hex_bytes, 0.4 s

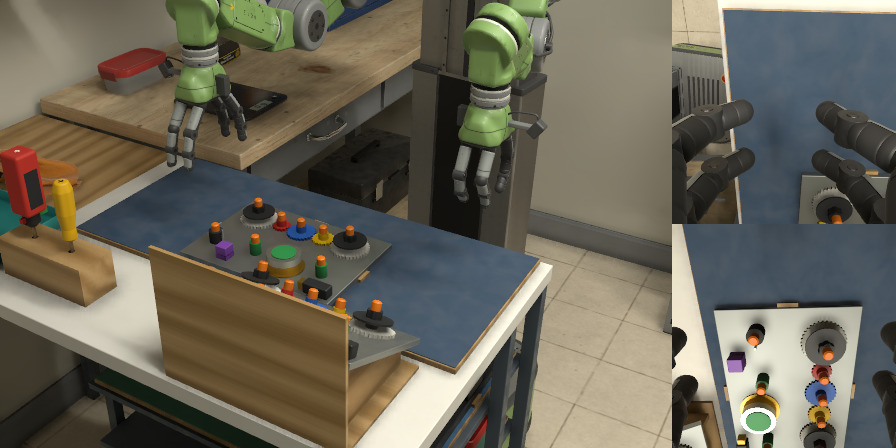R -223 615 1325, 0 100 -1, 53 1 85, 126, tips 18 -71 147, 18 71 147, -18 71 147, -18 -71 146. L 229 640 1208, 0 100 0, -53 0 -85, 40, tips 19 28 147, 18 -28 147, -18 -28 146, -18 28 146. Base. Camera 793, 0 50 86, 100 1 0

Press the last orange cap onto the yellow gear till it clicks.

done
